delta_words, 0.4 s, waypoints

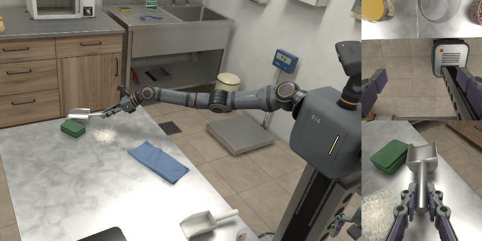R -239 845 1289, -83 54 -11, -7 9 99, 16. L 531 661 502, 0 100 0, -53 0 85, 106. Camera 900, 7 54 84, 99 -14 0

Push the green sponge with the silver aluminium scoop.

R left 5 down 1 near 73 ccw 8 close 10 L right 0 tipaway 0
